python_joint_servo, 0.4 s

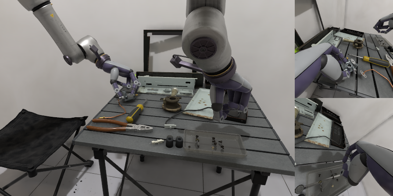R joints 14 73 80 41 -23 -59, 602 -322 57, 0 -8 -100, 99 -15 1, 0, tips 17 41 113, 24 59 115, 5 32 82, -11 28 73. L joints 17 95 61 -112 -35 83, 602 63 23, -30 -55 -78, -88 48 0, 31, tips 17 -29 136, 24 -73 137, 6 -78 137, -11 -28 70. Camera 145 -487 320, 66 63 -40, 69 -72 -1
right.servo_j([0.243, 1.279, 1.397, 0.724, -0.404, -1.025])
right.gripper.move(0.000)
right.move_thumb(0.017, 0.041, 0.113)
right.move_index(0.024, 0.059, 0.115)
right.move_middle(0.005, 0.032, 0.082)
right.move_ring(-0.011, 0.028, 0.073)
left.servo_j([0.298, 1.652, 1.073, -1.949, -0.609, 1.448])
left.gripper.move(0.031)
left.move_thumb(0.017, -0.029, 0.136)
left.move_index(0.024, -0.073, 0.137)
left.move_middle(0.006, -0.078, 0.137)
left.move_ring(-0.011, -0.028, 0.070)

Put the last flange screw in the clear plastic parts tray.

right.servo_j([0.317, 1.330, 1.300, 0.710, -0.363, -1.040])
right.move_thumb(0.017, 0.043, 0.111)
right.move_index(0.024, 0.055, 0.112)
right.move_ring(-0.011, 0.028, 0.072)
left.servo_j([0.299, 1.662, 1.066, -1.949, -0.605, 1.446])
left.gripper.move(0.015)
left.move_thumb(0.013, -0.049, 0.130)
left.move_index(0.025, -0.069, 0.136)
left.move_middle(0.004, -0.062, 0.131)
left.move_ring(-0.011, -0.028, 0.071)
